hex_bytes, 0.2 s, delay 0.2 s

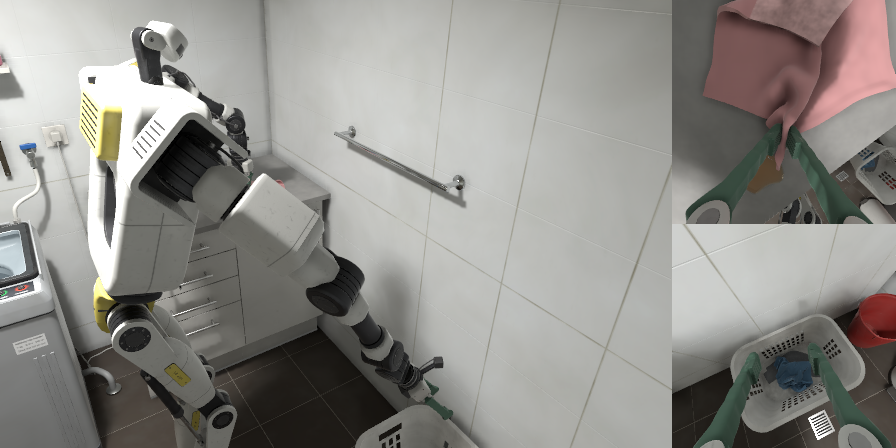R 309 1132 1002, 62 77 18, 28 0 -96, 74. L -384 898 1894, 2 100 3, 93 -1 -36, 4. Camera 1776, 0 48 88, 100 -1 0

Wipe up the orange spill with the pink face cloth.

80080180080080080067368A82381C8018189C3FFF
